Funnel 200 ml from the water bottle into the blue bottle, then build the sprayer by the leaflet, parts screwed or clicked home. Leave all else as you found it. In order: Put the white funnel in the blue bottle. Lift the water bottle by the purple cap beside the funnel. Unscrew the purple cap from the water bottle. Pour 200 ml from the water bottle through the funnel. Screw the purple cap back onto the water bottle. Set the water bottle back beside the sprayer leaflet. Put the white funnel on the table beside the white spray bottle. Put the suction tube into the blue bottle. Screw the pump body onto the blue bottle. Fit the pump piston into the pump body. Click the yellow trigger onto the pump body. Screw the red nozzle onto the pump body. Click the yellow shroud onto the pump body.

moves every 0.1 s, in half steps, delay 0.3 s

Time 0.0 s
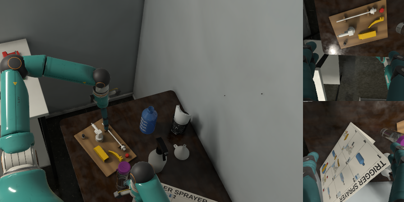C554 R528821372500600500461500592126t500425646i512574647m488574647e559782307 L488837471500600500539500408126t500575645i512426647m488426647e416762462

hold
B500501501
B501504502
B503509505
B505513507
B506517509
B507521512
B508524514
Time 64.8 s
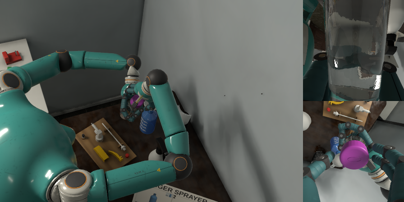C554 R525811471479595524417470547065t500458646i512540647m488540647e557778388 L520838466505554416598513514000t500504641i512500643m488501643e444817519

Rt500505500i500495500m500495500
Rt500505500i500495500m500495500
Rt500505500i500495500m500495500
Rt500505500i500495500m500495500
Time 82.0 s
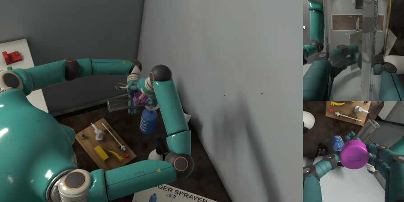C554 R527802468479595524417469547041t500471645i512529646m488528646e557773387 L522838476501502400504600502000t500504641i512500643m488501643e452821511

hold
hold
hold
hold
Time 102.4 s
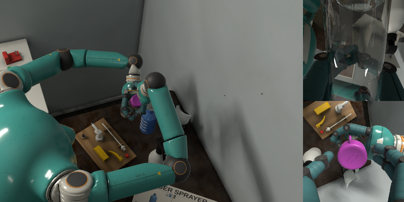C554 R525812472481593530462465586074t500454646i512545647m488545647e557784388 L520837467502555416598514511000t500504641i512500643m488501643e445815519

R498498500519404469500
R500500500519406469500
R500502500519406469500
R498500500519404469500
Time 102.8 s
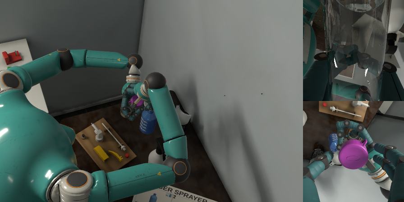C554 R524812472481593530410471532074t500454646i512545647m488545647e557785389 L521837467502555416598514511000t500504641i512500643m488501643e445815519

R500500500519404469500
R500500500520406471500e500496498
R500500498518408471500
R500498498512438479500
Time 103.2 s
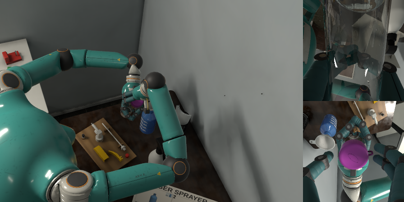C554 R524812472481593530409495460074t500454646i512545647m488545647e557787389 L521837467502555416598514511000t500504641i512500643m488501643e445815519

R500502500504476493500
hold
R500500500500500500500
Rt500502500i500498500m500498500
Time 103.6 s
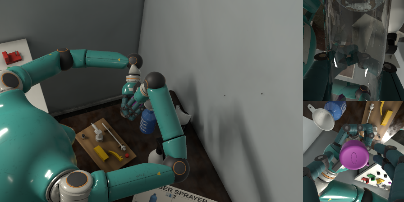C554 R524812472481594530443514419074t500454646i512545647m488545647e557786389 L520837467502554416598514511000t500504641i512500643m488501643e445814519

Rt500505500i500496500m500495500
hold
Rt500505500i500495500m500495500
Rt500505500i500496500m500495500
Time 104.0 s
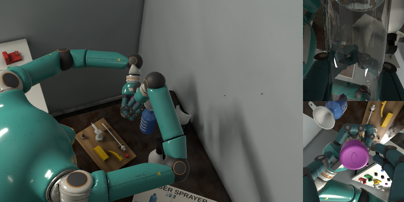C554 R524812472481594530444515419072t500455646i512544647m488544647e557786389 L520837467502555416598514511000t500504641i512500643m488501643e445814519

Rt500505500i500495500m500495500
Rt500505500i500495500m500495500
Rt500505500i500495500m500495500
Rt500505500i500495500m500495500
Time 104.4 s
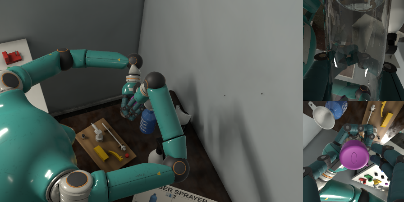C554 R524812472481594530444515419060t500461646i512539647m488538647e557786389 L521837467502555416598514511000t500504641i512500643m488501643e445814519

Rt500505500i500494500m500494500
Rt500505500i500494500m500494500
Rt500505500i500494500m500494500
Rt500504499i500496499m500497499
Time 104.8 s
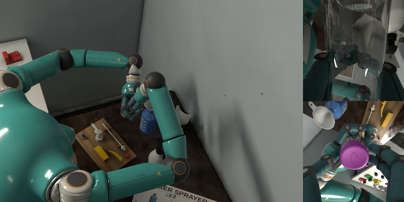C554 R524812472481594530444515419048t500467646i512533647m488532647e557786389 L521837467502555416598514511000t500504641i512500643m488501643e445814519

Rt500517495i500487496m500488496
Rt500528489i500479493m500479493
Rt500533486i500475491m500475491
Rm500475492
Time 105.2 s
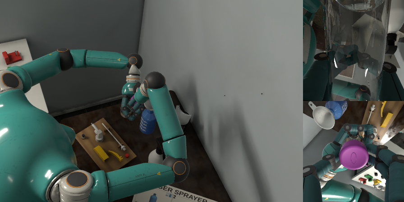C554 R524812472481594530444515419044t500469646i512530647m488529647e557786389 L521837467502554416598514511000t500504641i512500643m488501643e445814519

Ri500474492
hold
hold
hold
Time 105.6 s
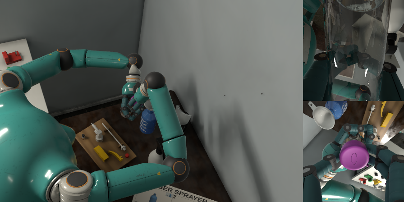C554 R524812472481594530444515419041t500471645i512529647m488528646e557786389 L521837467502555416598514511000t500504641i512500643m488501643e445814519

hold
hold
hold
R500498500493542514500
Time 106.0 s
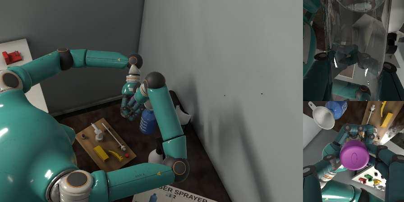C554 R524812472481594530444515419041t500471645i512529647m488528646e557786389 L521837467502555416598514511000t500504641i512500643m488501643e445814519

R500498500484586526500
R502500500479602532500
R502500500479602534500
R502500500479602534500
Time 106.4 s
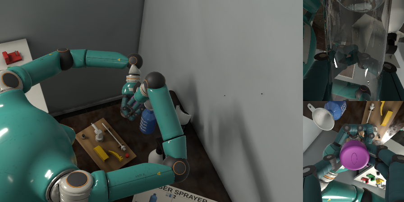C554 R524812472481593530427507432041t500471645i512529647m488528646e557786389 L520837467502555416598514511000t500504641i512500643m488501643e445814519

R502498500479602532500e503490497
R500498500479602532500
R500500500479602532500
R500498500479602532500
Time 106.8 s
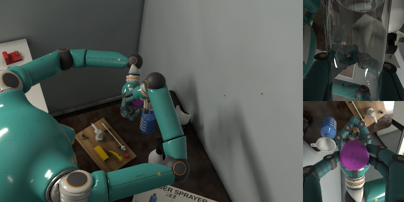C554 R525812472481593530402479504041t500471645i512529647m488528646e557785389 L521837467502555416598514511000t500504641i512500643m488501643e445814519

R501500498479604534500
R501500498479604534500
R500500500479602532500
R500498500479602532500e501488496
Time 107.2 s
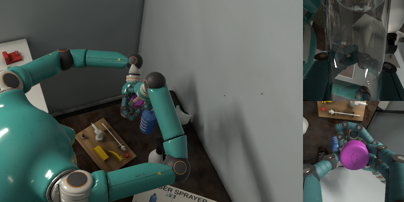C554 R525812472481594530441465573041t500471645i512529647m488528646e557785388 L520837467502555416598514511000t500504641i512500643m488501643e445815519

R500498500481602531500
R500500500481602531500
R500500498481600531500
R500498500484580526500
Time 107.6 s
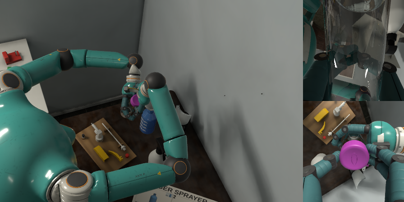C554 R525812472481594530518474595040t500471645i512529647m488528646e557783388 L521837467502555416598514511000t500504641i512500643m488501643e445814519

R500500500488556519500
R500500500493538512500
R500500500501492498500 L500500500500500500500
hold
